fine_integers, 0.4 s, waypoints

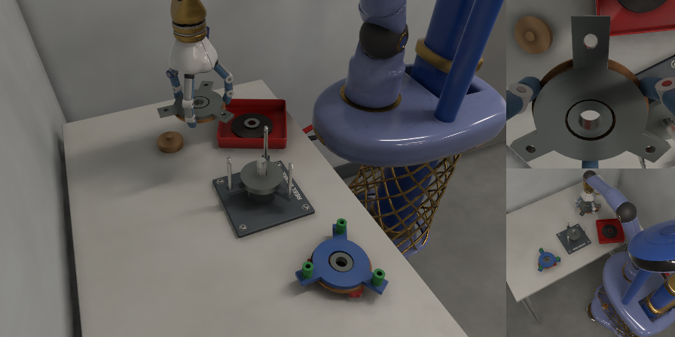R 540 67 173, 1 0 -100, -53 85 0, 99, tips 0 -59 147, 50 28 147, -49 28 147. Camera 673 758 647, -25 -68 -69, -94 35 -1
53956,6651,17264,-8565,30177,-58,9870,0,-5855,14658,5007,2826,14679,-4877,2756,14685

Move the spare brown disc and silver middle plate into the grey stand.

45717,20699,16189,-8610,30221,23,8424,0,-1853,13894,211,-275,12879,-98,232,12987
